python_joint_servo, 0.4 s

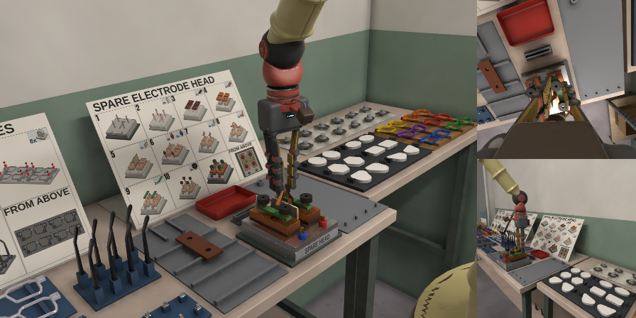R joints -7 23 31 85 0 40 -4, 625 78 924, 0 0 -100, 19 -98 0, 23. Torso joints 259. Base. Camera -192 401 1342, 89 -25 -38, -29 -96 -5
arm.servo_j([-0.129, 0.406, 0.541, 1.488, 0.000, 0.702, -0.064])
arm.gripper.move(0.023)
torso.move(0.259)
base.move(0.000, 0.000, 0.000)

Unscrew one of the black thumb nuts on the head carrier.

arm.servo_j([-0.130, 0.407, 0.539, 1.487, -0.002, 0.705, -0.052])
arm.gripper.move(0.033)
